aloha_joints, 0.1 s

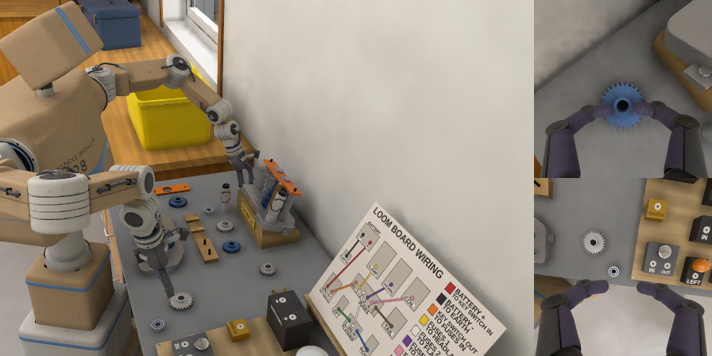R joints 113 37 -116 125 -63 -1 -128, 359 -217 1022, 16 11 -98, 57 -82 0, 36, tips 0 -27 130, 0 26 131. L joints 89 61 -126 81 -29 -2 -164, 470 485 880, 41 -4 -91, -11 -99 0, 28, tips 0 22 130, 0 -22 131. Torso joints 588. Base. Camera 639 -1083 1865, -6 86 -51, 99 11 7
[1.546, 1.060, -2.202, 1.410, -0.510, -0.036, -2.862, 0.22, 0.000, 0.022, 0.130, 0.000, -0.022, 0.131, 1.980, 0.643, -2.029, 2.190, -1.096, -0.016, -2.237, 0.29, 0.000, -0.027, 0.130, 0.000, 0.026, 0.131, 0.588, 0.000, 0.000, 0.000]

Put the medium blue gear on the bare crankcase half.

[1.522, 1.051, -2.202, 1.395, -0.489, -0.035, -2.862, 0.17, 0.000, 0.020, 0.130, 0.000, -0.017, 0.131, 1.981, 0.643, -2.029, 2.190, -1.096, -0.016, -2.237, 0.29, 0.000, -0.027, 0.130, 0.000, 0.026, 0.131, 0.588, 0.000, 0.000, 0.000]
